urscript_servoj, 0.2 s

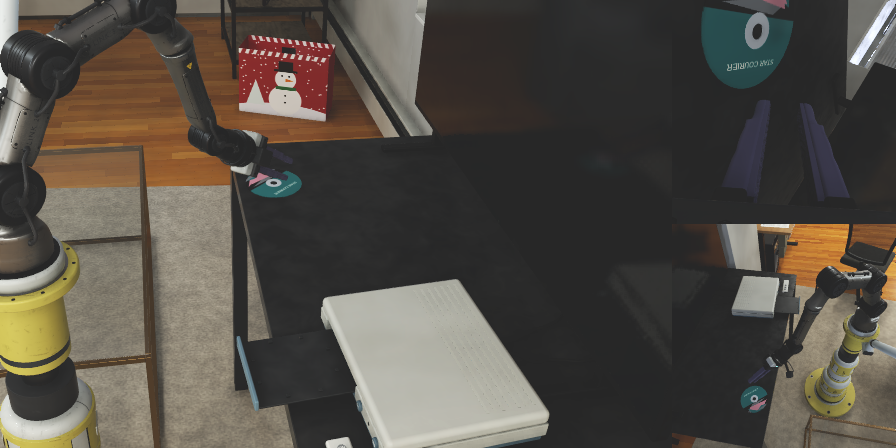R joints -37 28 38 96 1 -36 79, 468 345 69, 66 48 -57, 35 48 80, 24. Camera 221 -1051 865, 21 81 -55, 97 -22 6
servoj([-0.6389, 0.4859, 0.6647, 1.6681, 0.0160, -0.6365, 1.3793])
rq_move(179)

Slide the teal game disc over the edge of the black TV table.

servoj([-0.6795, 0.5957, 0.6603, 1.5497, -0.0078, -0.6855, 1.5262])
